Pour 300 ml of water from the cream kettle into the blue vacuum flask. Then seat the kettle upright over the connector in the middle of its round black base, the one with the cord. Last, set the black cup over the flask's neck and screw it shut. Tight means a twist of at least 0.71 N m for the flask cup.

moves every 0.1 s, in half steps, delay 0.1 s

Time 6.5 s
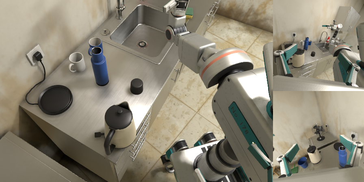C557 R518620430431518430430506571144e562693471 L560625283464514592593495537144e588689180

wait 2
Re488500494
Re479498490
R500500498500500500460
R492504492500502498460e481500490
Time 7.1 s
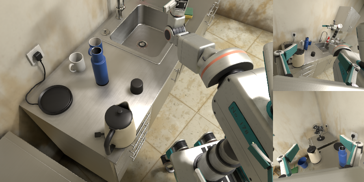C557 R518620430430518430430506571140e561693470 L560625283464514592593495537144e588689180

R486510483501504496460e486502491
R467520464502510491460
R451530446503516485460
R434540427504520481460
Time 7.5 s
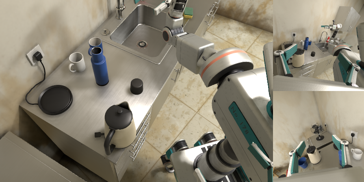C557 R515622427429520433433508574093e558693469 L560625283464514592593495537144e588689180

R427546414505522478465
R424550409505524478500
R425550404505526476500e488464503
R434548408505524478500
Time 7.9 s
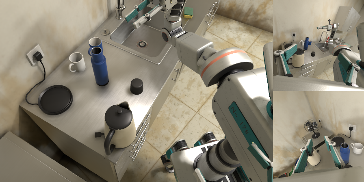C557 R502630412424532444445514582046e557691468 L560625283464514592593495537144e588689180

R443544414506522480500
R452540423504520483500
R460534433503518485500
R468530440501516485500
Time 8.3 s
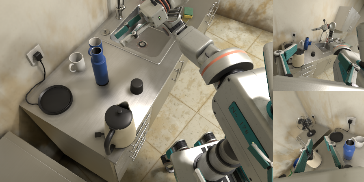C557 R492638397422544456459517590046e556681470 L560625283464514592593495537144e588689180

R473528445501514487500
R474530442501514487500
R471538427502518483500
R471544408503522479500
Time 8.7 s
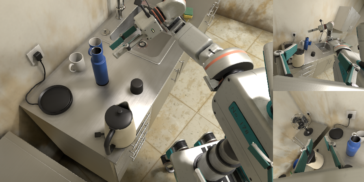C557 R487643387422551464469518593046e551672468 L560625283464514592593495537144e588689180

R475550391505526476500e392446404
R481552383507528476500e410424404
R492554383507528476500e426408402
R500554385506528474500e440400399
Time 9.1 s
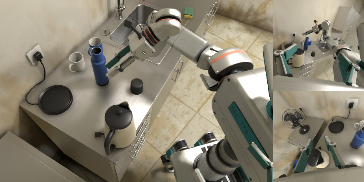C557 R483652369426563478487519597046e533664453 L559625283464514592593495537144e588689180

R510556383506528474500e449400393
R516556383504528474500e457404385
R524554382504526474500e466410379
R531552384504526474500e475416372
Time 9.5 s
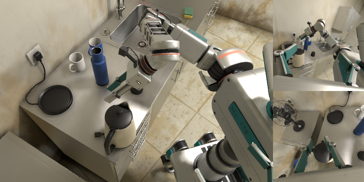C557 R484662348434575492507516599046e523646434 L559625283464514592593495537144e587689180

R535554383504524474500e482426367
R539552384505524476500e487440363
R542552386505524476500e493452362
R541552392503524479500e494474366
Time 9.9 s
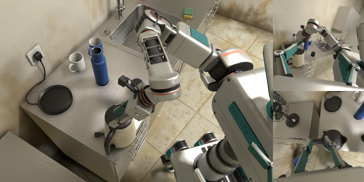C557 R490671328446584505524510597046e519633411 L560625283464514592593495537144e587689180

R530558409502520481500
R515566431501516485500
R495574462502508489500
R480576484501504494500
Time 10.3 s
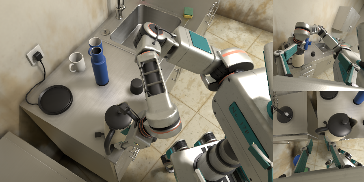C557 R495681313456589513537504593046e518630390 L560625283464514592593495537144e588689180

R477562499
R482544504
R490522502
R497510503
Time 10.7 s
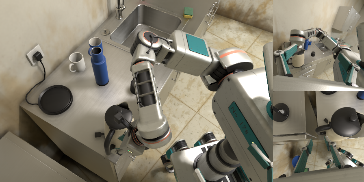C557 R492691312458590514538503593046e515637387 L560625283464514592593495537144e588689180

hold
hold
R500500500
R500502500
R496510501
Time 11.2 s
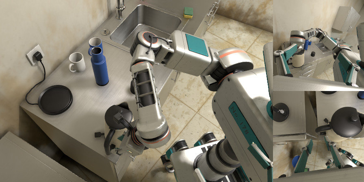C557 R491692312458590514537504593046e515638388 L560625283464514592593495537144e588689180

R488522503
R479542507
R471560509
R468572511
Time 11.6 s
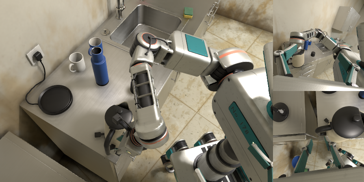C557 R490695313458590513537504593046e514641388 L560625283464514592593495537144e588689180

R465574510
R467570510
R471564509
R474558510e494526512
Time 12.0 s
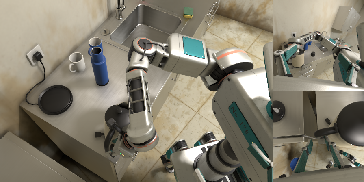C557 R484708315458590514537503593046e512649390 L560625283464514592593495537144e588689180

R476554510
R475550508
R477550507
R481540504
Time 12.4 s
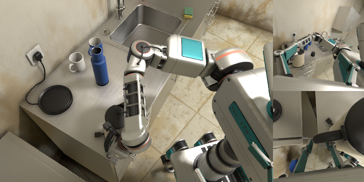C557 R479717316458590514537503593046e511654391 L560625283464514592593495537144e588689180

R487530505
R492514502
hold
hold
